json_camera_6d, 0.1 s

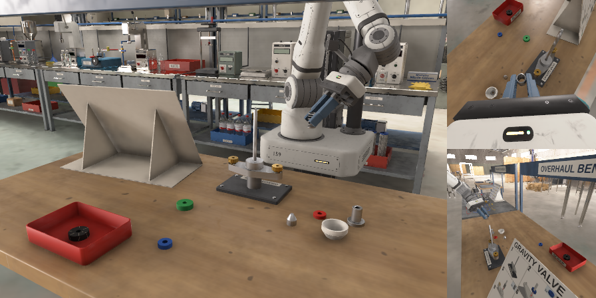R 208 -71 847, -67 73 13, -16 -31 94, 20. Base. Camera 420, -1 -95 -31
{"arm": {"position": [0.208, -0.071, 0.847], "rotation": [-0.726, -0.603, -0.329, -0.164, -0.313, 0.936], "gripper": 0.020}, "base": [0.000, 0.000, 0.000]}

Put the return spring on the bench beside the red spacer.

{"arm": {"position": [0.211, -0.028, 0.860], "rotation": [-0.729, -0.601, -0.328, -0.166, -0.311, 0.936], "gripper": 0.017}, "base": [0.000, 0.000, 0.000]}
